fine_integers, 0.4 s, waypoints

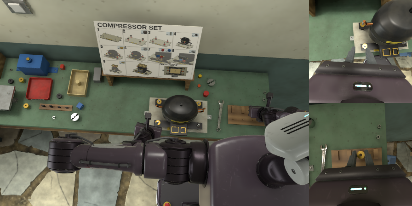R 420 -200 57, 50 1 -87, 1 -100 0, 24. L 292 305 130, 56 -10 -82, -17 -98 0, 32. Base. Camera -15 275 1339, 32 2 -95, 5 -100 0
41977,-19985,5683,-30311,-219,-8065,2428,29166,30481,12971,29338,-2541,9209,3229,0,0,0

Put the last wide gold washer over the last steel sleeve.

38878,-10543,7768,-29822,-2862,-7737,2216,29171,30503,12961,29338,-2541,9206,3229,-7,6,0
